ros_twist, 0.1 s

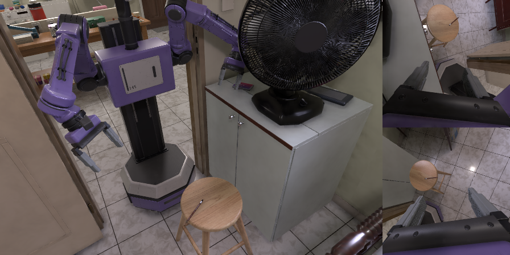R 590 -285 918, 29 32 -90, 52 -84 -13, 94. L 353 345 864, 23 -50 -84, -43 -82 37, 75. Camera 1197 -291 1397, -72 36 -59, 49 87 -8

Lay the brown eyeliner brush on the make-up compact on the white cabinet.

right_twist: {linear: {x: 0.000, y: 0.000, z: 0.000}, angular: {x: 0.00, y: 0.00, z: 0.00}}
right_gripper: {position: 0.094}
left_twist: {linear: {x: 0.090, y: -0.198, z: -0.079}, angular: {x: 0.10, y: -0.14, z: -0.62}}
left_gripper: {position: 0.068}
